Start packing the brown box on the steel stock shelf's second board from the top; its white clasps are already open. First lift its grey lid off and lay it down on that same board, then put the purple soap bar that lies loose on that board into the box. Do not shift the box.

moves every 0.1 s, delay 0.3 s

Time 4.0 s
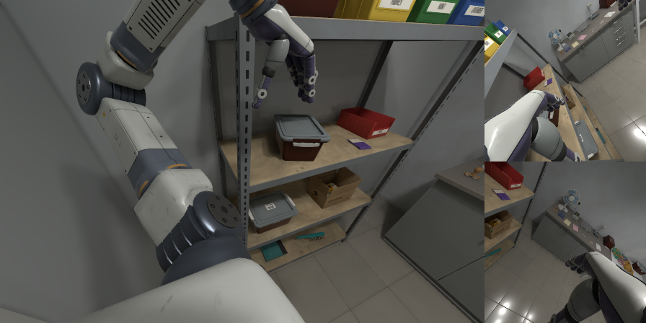C537 R594523271500600500594500535096t515488623i521606624m504606625r487607622l472604602e592502186 L523522331500600500406500465096t515512623i521394624m504394625r487393622l472396602e435522337

hold
B500499495
B500495483
B500490467
B500485453
B501481441
B502478433
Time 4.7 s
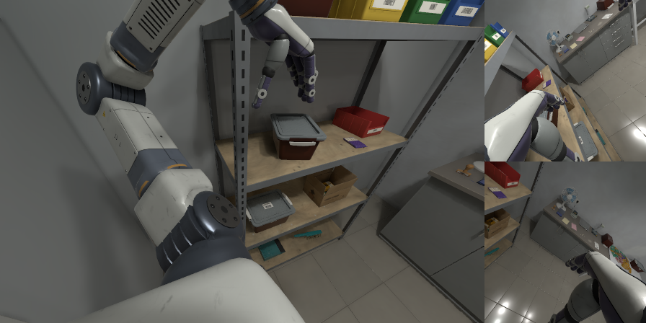C537 R594523270500600500594500535096t515488623i521606624m504606625r487607622l472604602e593502185 L523522331500600500406500465096t515512623i521394624m504394625r487393622l472396602e435522337

B503478430
B504479432
B505481437
B505484447
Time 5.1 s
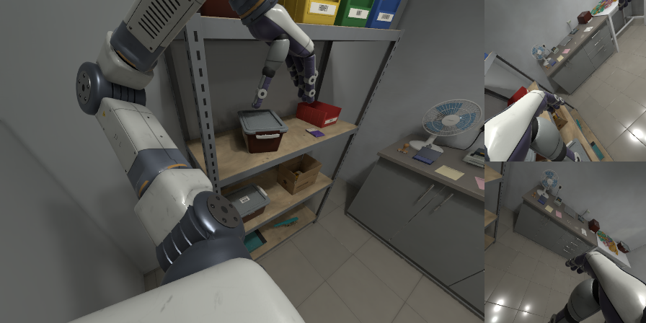C537 R594523271500600500594500535096t515488623i521606624m504606625r487607622l472604602e592502190 L523522331500600500406500465096t515512623i521394624m504394625r487393622l472396602e431522337

B504488460
B503493476
hold
hold
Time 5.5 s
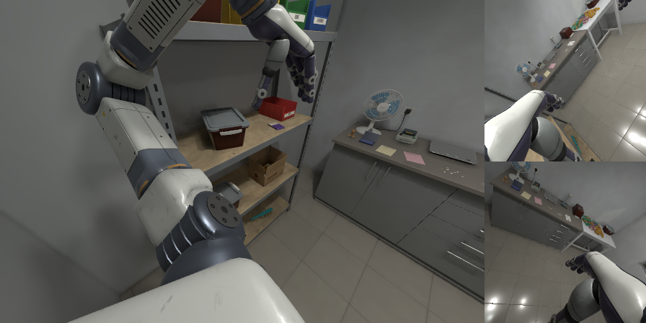C537 R594523271500600500594500535096t515488623i521606624m504606625r487607622l472604602e592502188 L523522331499600500406500465096t515512623i521394624m504394625r487393622l472396602e432522337

hold
hold
hold
hold
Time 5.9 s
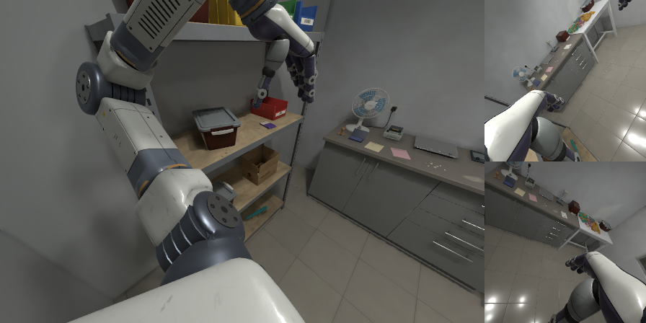C537 R594523271500600500594500535096t515488623i521606624m504606625r487607622l472604602e592502186 L523522331500600500406500465096t515512623i521394624m504394625r487393622l472396602e435522337

L509495506500503498500
L514491517501507495500
L520487528501510493500
L525484533501512492500
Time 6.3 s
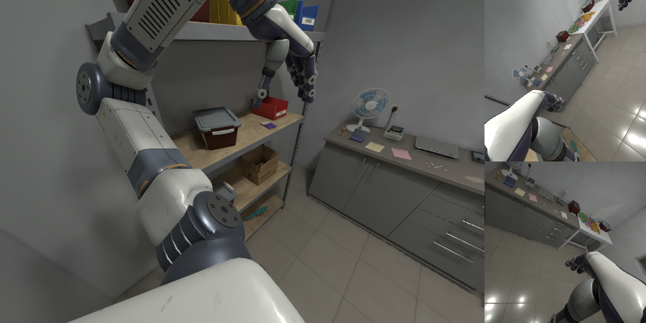C537 R594523271500600500594500535096t515488623i521606624m504606625r487607622l472604602e592502186 L523522331500600500406500465096t515512623i521394624m504394625r487393622l472396602e434522338

L529481536501514491500
L532480537502515490500
L532480537502515489500
L531481539501514488500
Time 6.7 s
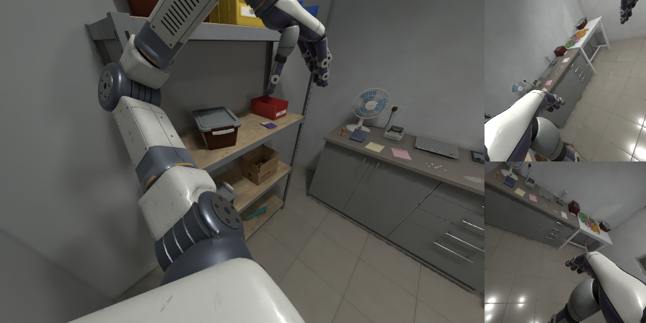C537 R594523271500600500594500535096t515488623i521606624m504606625r487607622l472604602e592502185 L533516342510600501403509479096t515512623i521394624m504394625r487393622l472396602e441523343

L528483542501513488500
R499500501 L526485544502511487500
L523488546502508485500
L520490548501506483500
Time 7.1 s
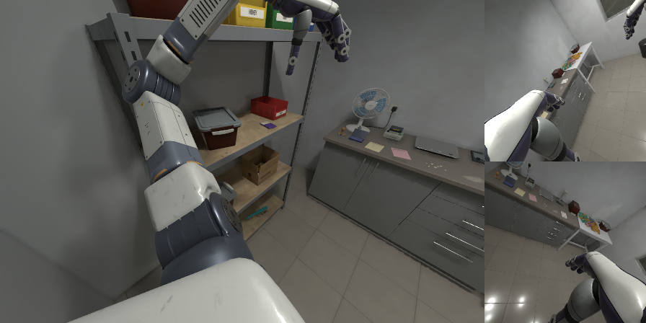C537 R594523271500600500594500535096t515488623i521606624m504606625r487607622l472604602e592502186 L546508358524597499403524500096t515512623i521394624m504394625r487393622l472396602e450523350

L514495548501502482500
L509500547501499481500
L501505543501495482500
L495509539500492483500
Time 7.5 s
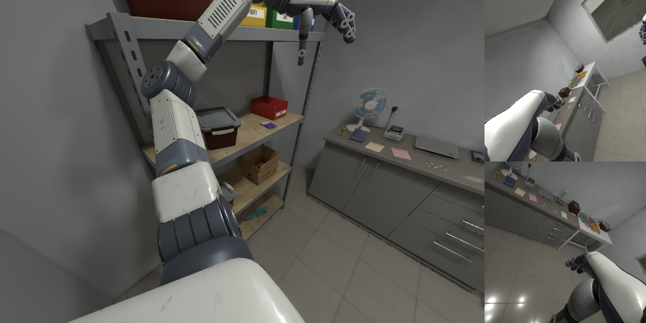C537 R593523271500600500594500535096t515488623i521606624m504606625r487607622l472604602e592502186 L555503376544590497411544512096t515512623i521394624m504394625r487393622l472396602e458523354

L491512534499489484500
L489514530499488485500
L488515526499488486500
L489515524498487487500
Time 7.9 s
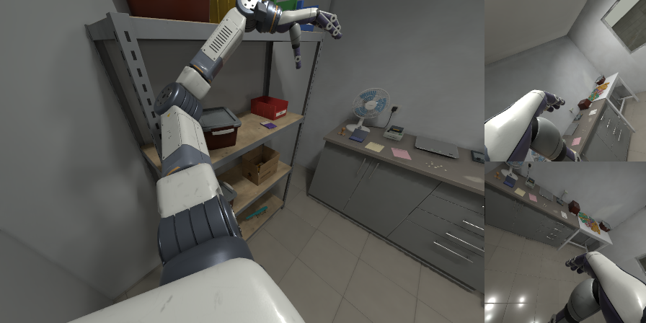C537 R593523271500600500594500535096t515488623i521606624m504606625r487607622l472604602e592502186 L556505393565576502424564506096t515512623i521394624m504394625r487393622l472396602e460535358

L488516524497487487500
L487516525497487487500
L485518523497486487500
L484518521497486488500
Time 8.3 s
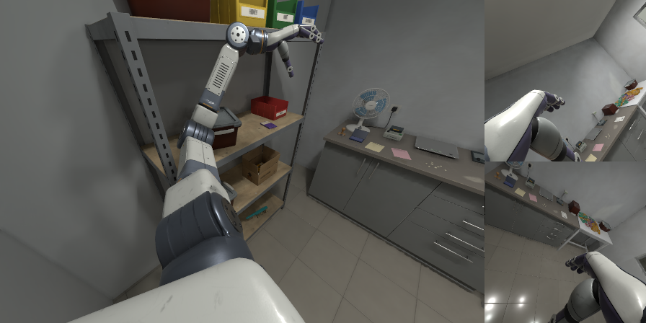C537 R593523271500600500594500535096t515488623i521606624m504606625r487607622l472604602e592502186 L552510405578562513439579491096t515512623i521394624m504394625r487393622l472396602e466562363

L483518519497486489500
L484518518496486489500
L484520517496485489500
L484521515495485489500
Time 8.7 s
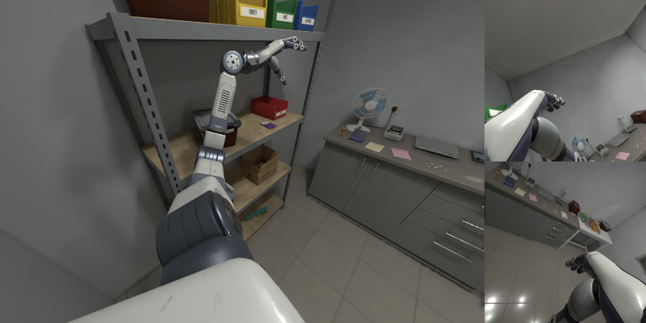C537 R593523271500600500594500535096t515488623i521606624m504606625r487607622l472604602e592502186 L546517415584548526457588478096t515512623i521394624m504394625r487393622l472396602e474583361

L483521513495485489500
L483520511495485490500
L483521509494485491500
L483521507493485491500
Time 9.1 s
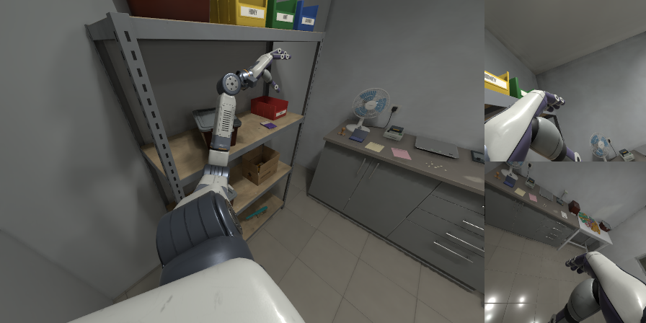C537 R593523271500600500594500535096t515488623i521606624m504606625r487607622l472604602e592502186 L539524422584536541477591465096t515512623i521394624m504394625r487393622l472396602e479597356

L482522505493485491500
L482522504493485492500
L482522503493485492500
L482522502492485492500
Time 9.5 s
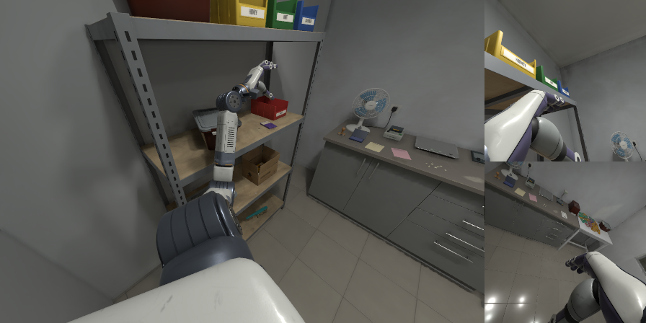C537 R593523271500600500594500535096t515488623i521606624m504606625r487607622l472604602e592502186 L532532426578529555499589455096t515512623i521394624m504394625r487393622l472396602e484609348

L482522501491485492500
L482522500491485493500
L481523500491485493500
L481523501491484493500
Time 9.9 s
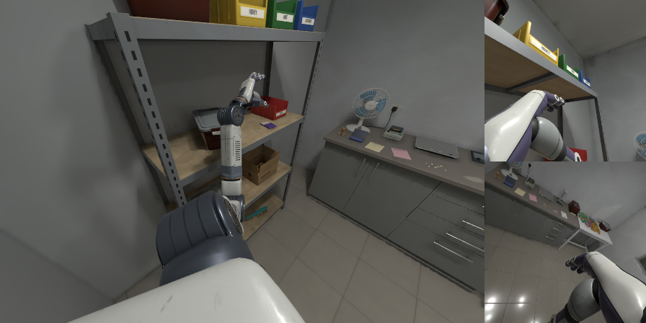C537 R593523271500600500594500535096t515488623i521606624m504606625r487607622l472604602e592502186 L524541427568527568519583448096t515512623i521394624m504394625r487393622l472396602e493618340

L481523501492484492500
L482522501492485492500
L482522501492485493500
L482521501491485493500
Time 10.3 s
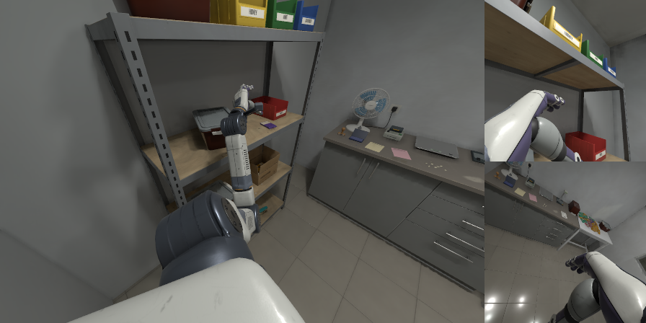C537 R593523271500600500594500535096t515488623i521606624m504606625r487607622l472604602e592502186 L515551428556529578540573444096t515512623i521394624m504394625r487393622l472396602e506623332

L485519501492487493500
L487517501493489494500
L489513501495491496500
L491509501496493497500
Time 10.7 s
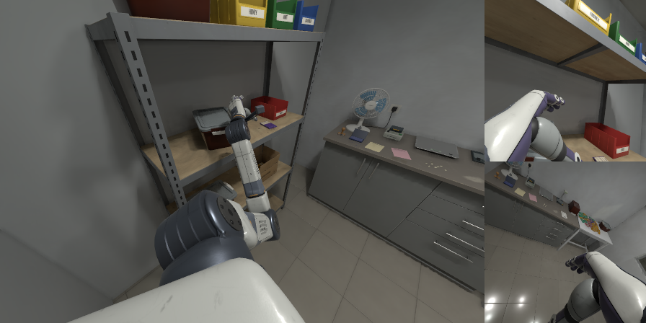C537 R593523271500600500594500535096t515488623i521606624m504606625r487607622l472604602e592502186 L507559428542533584558561447096t515512623i521394624m504394625r487393622l472396602e520622326

L495506501
hold
L500500500500499500500
hold
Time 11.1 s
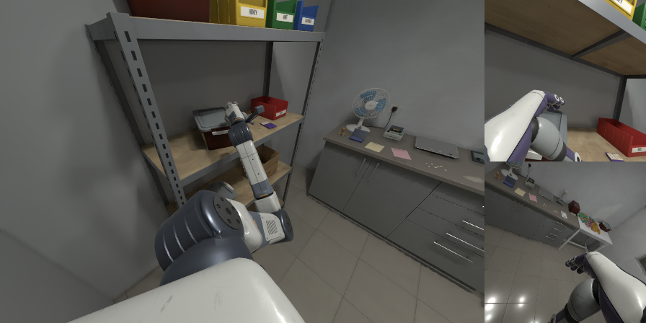C537 R593523271500600500594500535096t515488623i521606624m504606625r487607622l472604602e592502186 L503564429535536587568554450096t515512623i521394624m504394625r487393622l472396602e529619323

hold
hold
B499503498
B496509491
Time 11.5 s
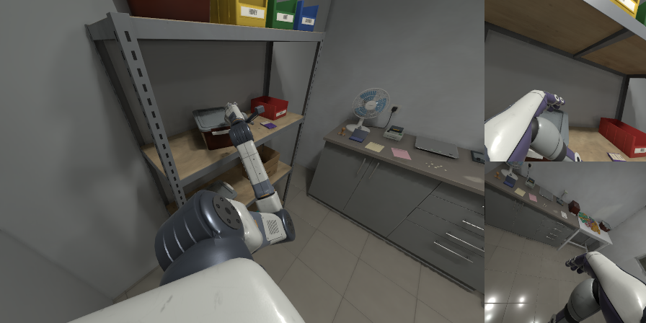C537 R593523271500600500594500535096t515488623i521606624m504606625r487607622l472604602e592502186 L503565429534536587568554451096t515512623i521394624m504394625r487393622l472396602e530619322

B491519479
B486529468
L496502503 B482538458
B477546450
B471551444
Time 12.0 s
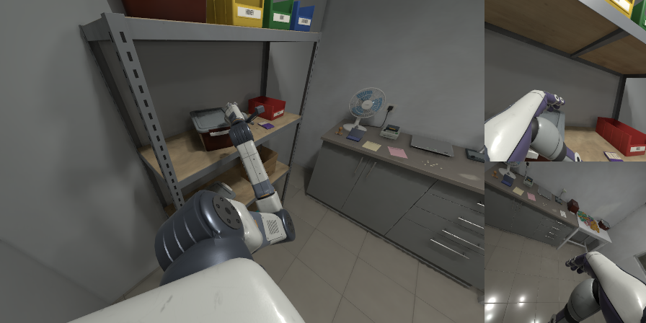C537 R593524271500600500594500535096t515488623i521606624m504606625r487607622l472604602e591502187 L502564429534536587568554451096t515512623i521394624m504394625r487393622l472396602e529619323

B467554439
B463555435
B460554434
B458551436
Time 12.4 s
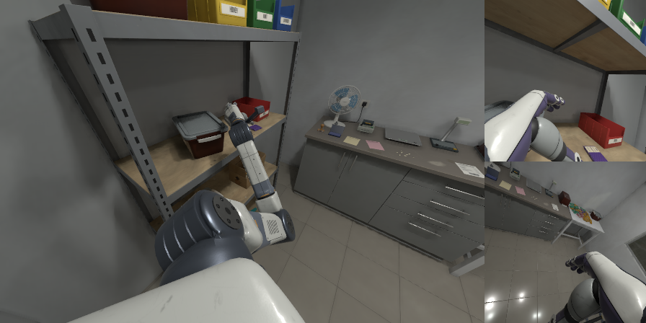C537 R593523271500600500594500535096t515488623i521606624m504606625r487607622l472604602e592502186 L502565429534536587568554451096t515512623i521394624m504394625r487393622l472396602e530619322

B458546440
B460541443
B463534450
B468526459
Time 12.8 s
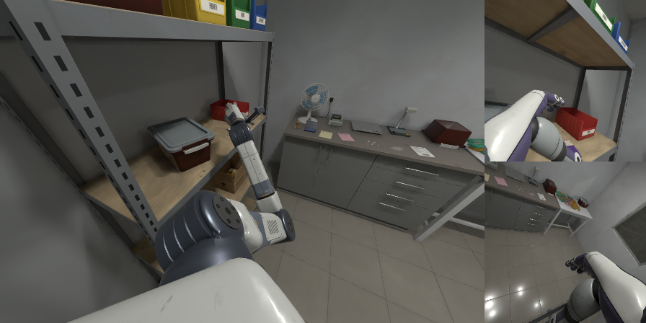C537 R593523271500600500594500535096t515488623i521606624m504606625r487607622l472604602e592502186 L503565429534536587569554451096t515512623i521394624m504394625r487393622l472396602e530619322

B475519468
B484512478
B492506489
hold
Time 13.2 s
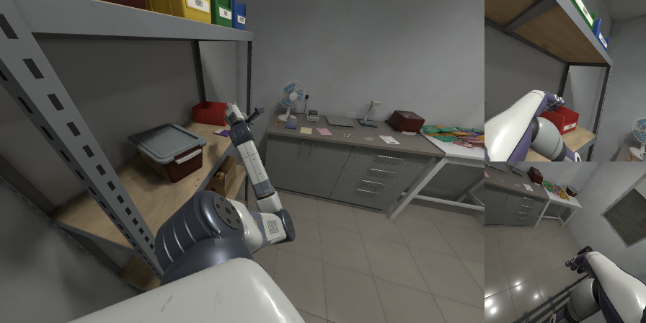C537 R594523271500600500594500535096t515488623i521606624m504606625r487607622l472604602e593502185 L503565429534536587569554451096t515512623i521394624m504394625r487393622l472396602e531619322

hold
hold
hold
hold
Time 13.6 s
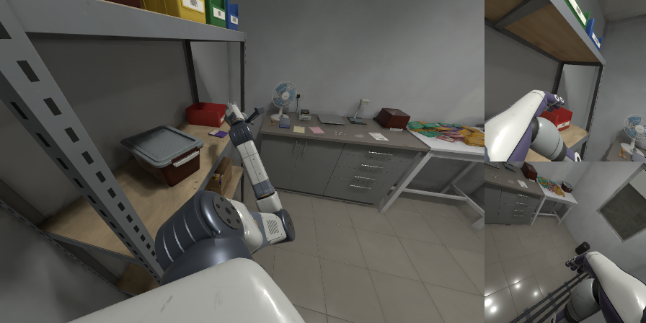C537 R593523271500600500594500535096t515488623i521606624m504606625r487607622l472604602e592502186 L503565429534536587569554451096t515512623i521394624m504394625r487393622l472396602e531619322

hold
hold
hold
hold
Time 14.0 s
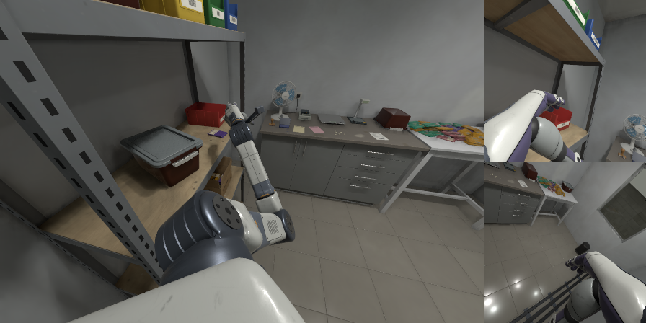C537 R593523271500600500594500535096t515488623i521606624m504606625r487607622l472604602e592502186 L502565429534536587568554451096t515512623i521394624m504394625r487393622l472396602e530619322

hold
hold
hold
Li501500500r500513502l500503502
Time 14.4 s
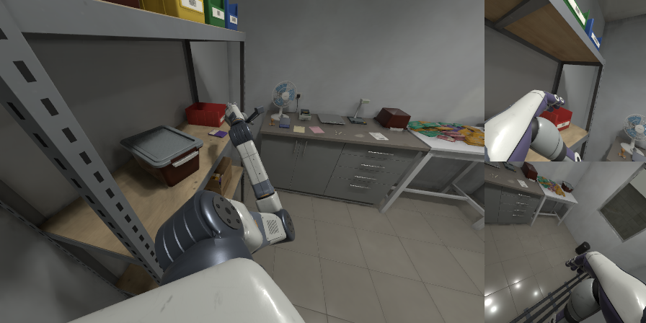C537 R593523271500600500594500535096t515488623i521606624m504606625r487607622l472604602e592502186 L502565429534536587568554451096t515512623i521394624m504394625r487393622l472396602e530619322

Li502500500m501500500r500540494l502524507
Li502500500m502500500r502561468l506556494
Lm502500500r503550450l507560465
Lr502524457l504537454
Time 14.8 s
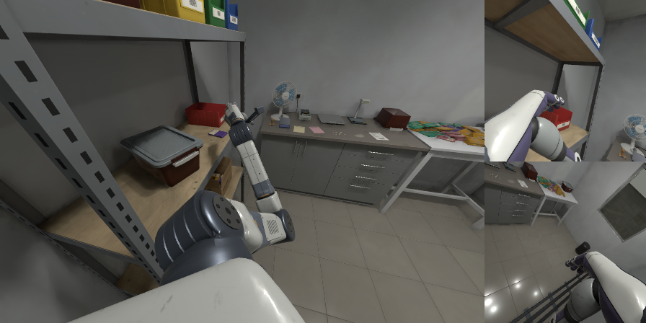C537 R593523271500600500594500535096t515488623i521606624m504606625r487607622l472604602e592502186 L503565429534536587568554451096t515512623i521394624m504394625r487396622l472396603e530619322

Lr501505479l501508468
Ll500499486
Lt500498501i501503501m500502500r500499495l501499494
L496500498498498499500t500488501i500515501m500512500
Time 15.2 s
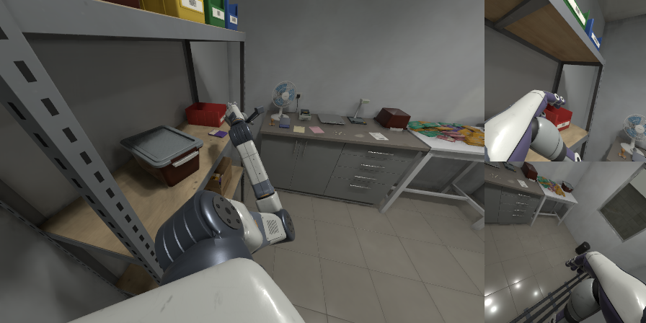C537 R593523271500600500594500535096t515488623i521606624m504606625r487607622l472604602e592502186 L502565429534536587568554451096t515512623i523394624m506394625r490460576l479462574e530619322

L489501495496495497500t500489501m500512500
L481501492494492495500t500487500i500511500m500512500
L476501490493489493500t500488500i500510500m500512500r500500499
L473501488491487492500t500487500i500511500m500512500
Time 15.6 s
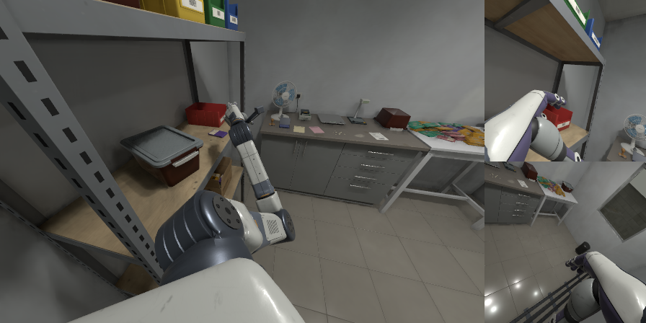C537 R593523271500600500594500535096t515488623i521606624m504606625r487607622l472604602e592502186 L502565429533537587569553451094t515508624i524400626m506398625r490460567l479461560e531618322

L471502488490487491500t500487500i500511500m500512500
L470502488490486491500t500493500i500501500m500502500
L469501488490486491500t500501500i500501500m500501500
L469501488490486492500t500499500i500502500m500502500
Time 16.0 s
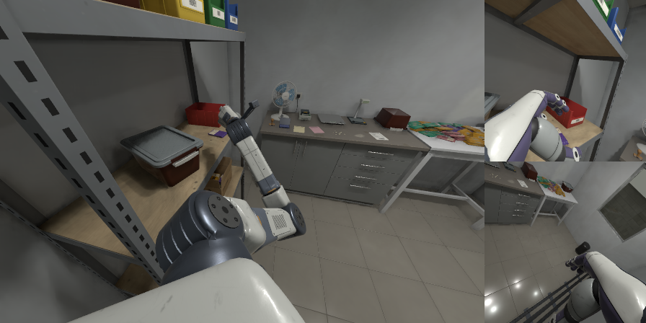C537 R593523271500600500594500535096t515488623i521606624m504606625r487607622l472604602e592502186 L493566425525542587580542457061t515492624i523417626m506415625r490460566l479461559e538612324

L468501488490486492500t501484498i500511499m500510498r500500498l500500499e506474516
L469502488490486492500t500496500i500503500m500504500r500500499l500500501e503475517
L469502488489486491500r500500501l500500501e501474519
L470501488489486491500r500500501
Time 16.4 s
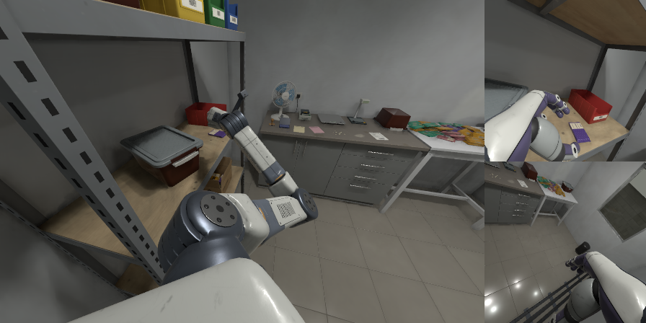C537 R593523271500600500594500535096t515488623i521606624m504606625r487607622l472604602e592502186 L480567420514552584592526469051t515486624i523421626m506419625r490460566l479461559e544600328

L469501489490486491500
L468501489490486491500
L468502488490486491500
L469501488490486491500
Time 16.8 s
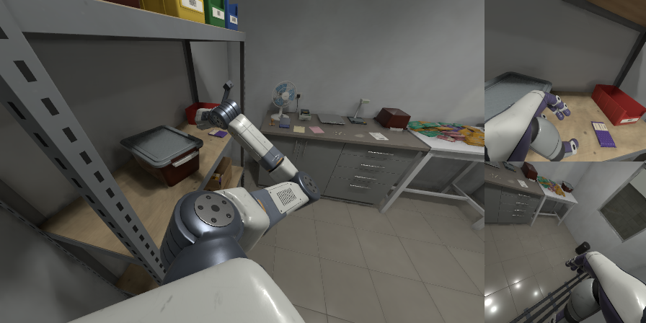C537 R593523271500600500594500535096t515488623i521606624m504606625r487607622l472604602e592502186 L467568414506562578598510485043t515482624i523424626m506424625r490460566l479461560e545590336

L469502488490486492500
L469502487490487492500
L469502486490487491500
L469501485490486491500e474482521
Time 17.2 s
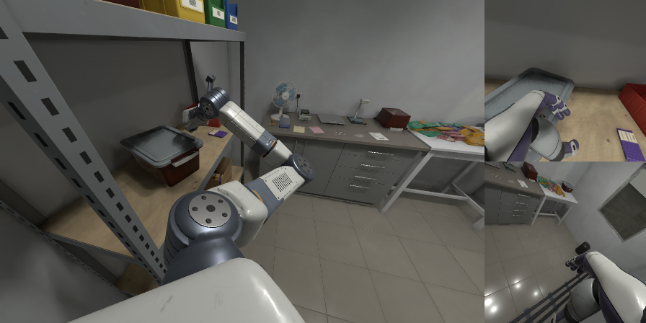C537 R593523271500600500594500535096t515488623i521606624m504606625r487607622l472604602e592502186 L454569409500572569600496504044t515482624i523424626m506423625r490460566l479461560e541579344

L469501484489486491500e473483520
L469501483490486491500e471484519
L470502483490486491500
L470501482490486492500
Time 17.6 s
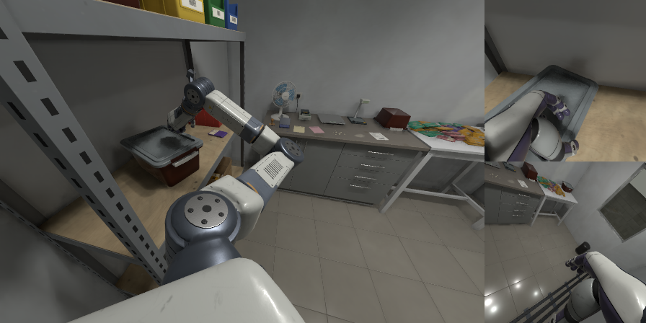C537 R593523271500600500594500535096t515488623i521606624m504606625r487607622l472604602e592502186 L441570403497581558596486524044t515482624i523424626m506423625r490460566l479461560e532571353

L470501481490487491500
L470501479490487491500
L470502478490486491500
L471502478490486491500
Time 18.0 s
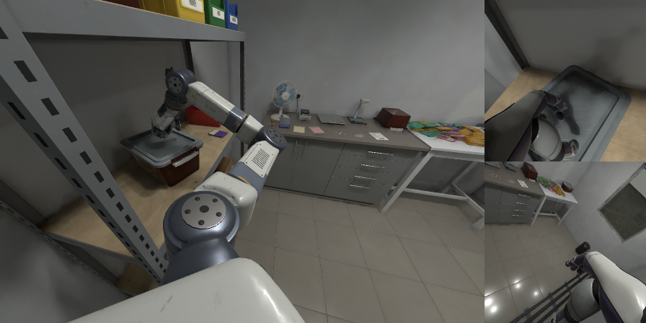C537 R593523271500600500594500535096t515488623i521606624m504606625r487607622l472604602e592502186 L429571395497589546587480545044t515482624i523424626m506423625r490460566l479461560e520565360

L471502479490486491500
L474502480491488492500
L477502483492490493500
L481501486494491495500
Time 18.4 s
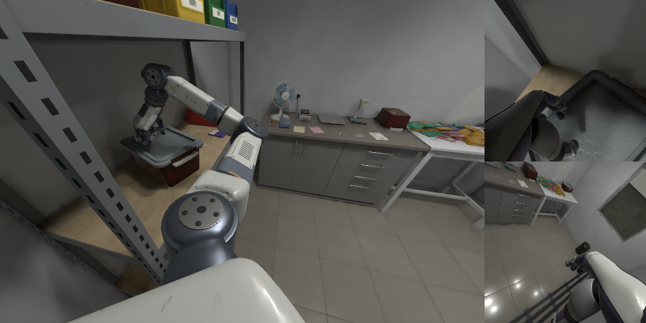C537 R593523271500600500594500535096t515488623i521606624m504606625r487607622l472604602e592502186 L418572386502594533574477564044t515482624i523424626m506423625r490460566l479461560e506560365

L485500489495493496500
L492500493497496497500
L497500497
hold
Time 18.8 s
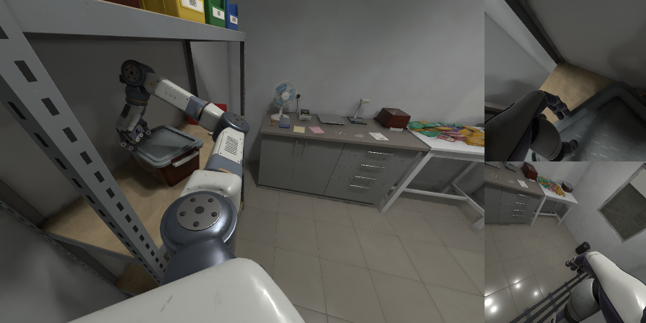C537 R593523271500600500594500535096t515488623i521606624m504606625r487607622l472604602e592502186 L408572378507597522560478577044t515482624i523424626m506423625r490460566l479461560e492557366

hold
L497507500
L494513500500501500500
L495517499
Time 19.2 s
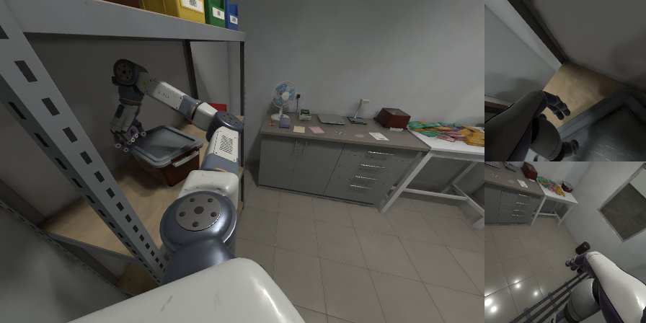C537 R593523271500600500594500535096t515488623i521606624m504606625r487607622l472604602e592502186 L406572376509598520557478580044t515482624i523424626m506423625r490460566l479461560e488556366

L498516500
L500515500
L500513500
L500508500
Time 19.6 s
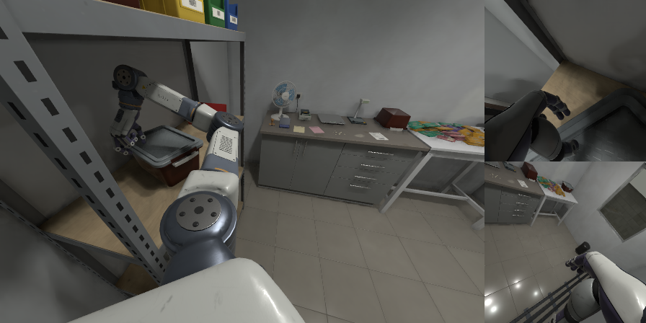C537 R593523271500600500594500535096t515488623i521606624m504606625r487607622l472604602e592502186 L404577376509598520557478579044t515482624i523424626m506423625r490460566l479461560e489557366

hold
hold
Lt499499500
hold
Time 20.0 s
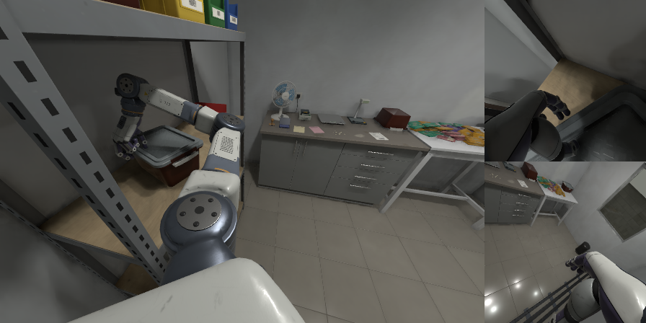C537 R593523271500600500594500535096t515488623i521606624m504606625r487607622l472604602e592502186 L404581376509598520557478579044t516483624i523424626m506423625r490460566l479461560e490557367

L501502501t499494500i500506500m500505500
L501500501
L500499501i500506500m500505500
Lt500495500i500506500m500505500
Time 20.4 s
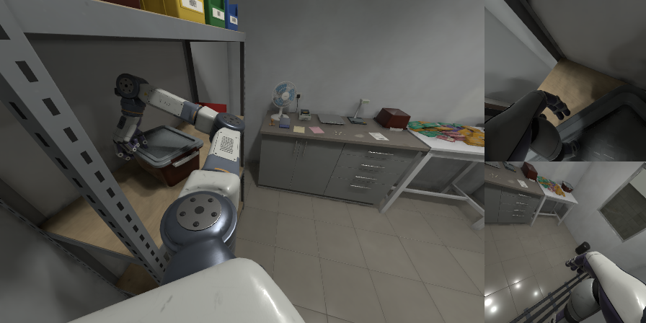C537 R593523271500600500594500535096t515488623i521606624m504606625r487607622l472604602e592502186 L404581376509597521557478579045t515484624i523424626m506423625r490460566l479461560e490557367

Lt500495500i500506500m500505500
L500500500t501495500i500501500m500505500
Lt500494500m500505500
Lt500493500m500501500
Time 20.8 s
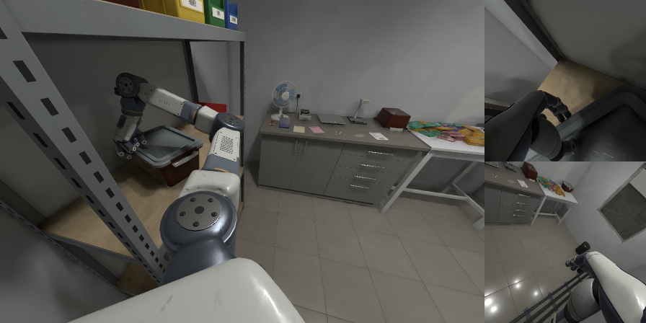C537 R593523271500600500594500535096t515488623i521606624m504606625r487607622l472604602e592502186 L404581376509597520557478579035t514480625i523431626m506430625r490460566l479461560e490557366

Lt500493499
Lt500492499
Lt500492499
Lt500497499i500503499m500503499
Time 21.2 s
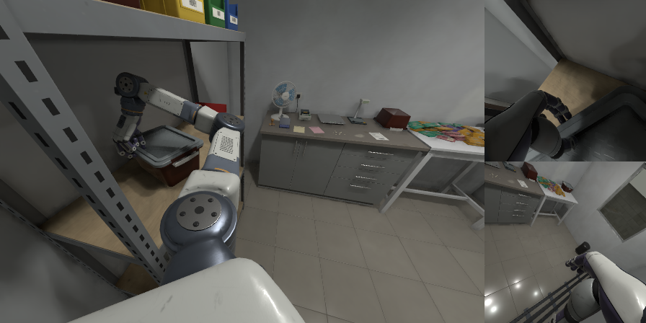C537 R593523271500600500594500535096t515488623i521606624m504606625r487607622l472604602e592502186 L404580376509597520557478579029t515475625i523432626m506432626r490460566l479461560e490557367

L500497500t501489497i500507498m500507497r500500499l500500499
L500490500t502480494i499512497m500512496r500500497l501500497
L500482501t503473490i498514496m499514494
L500477500t503474491m499513495r500500497l501499497
L500477499r500500497l501500497
L500480499r500500497
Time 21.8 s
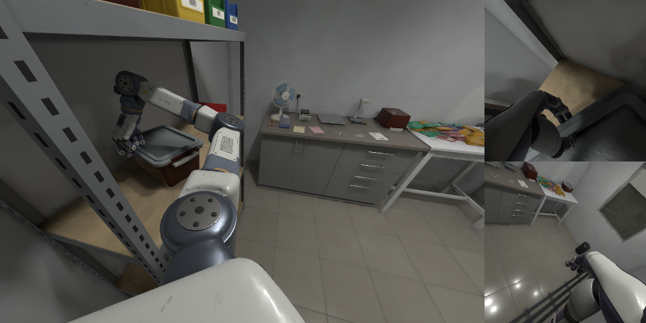C537 R593523271500600500594500535096t515488623i521606624m504606625r487607622l472604602e592502186 L404579376509598520557478579025t515473624i524433625m506433625r490460565l479461559e490557366

L500486500t502474491r500500497l500500498e498494499
hold
Lr500499497l500500498
hold
